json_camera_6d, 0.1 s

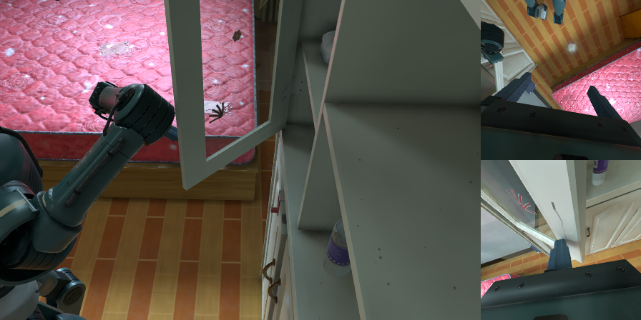R -142 -53 1124, 81 44 38, -11 76 -64, 0. L -452 -405 1044, -3 69 72, -70 -53 48, 110. Camera 932, 3 -69 -72
{"right": {"position": [-0.142, -0.053, 1.124], "rotation": [0.571, -0.477, -0.668, -0.108, 0.763, -0.637], "gripper": 0.000}, "left": {"position": [-0.452, -0.405, 1.044], "rotation": [-0.712, 0.495, -0.497, -0.701, -0.528, 0.479], "gripper": 0.110}}

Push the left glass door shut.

{"right": {"position": [-0.108, -0.028, 1.101], "rotation": [0.574, -0.471, -0.670, -0.134, 0.753, -0.644], "gripper": 0.000}, "left": {"position": [-0.452, -0.405, 1.044], "rotation": [-0.712, 0.496, -0.497, -0.701, -0.529, 0.478], "gripper": 0.110}}
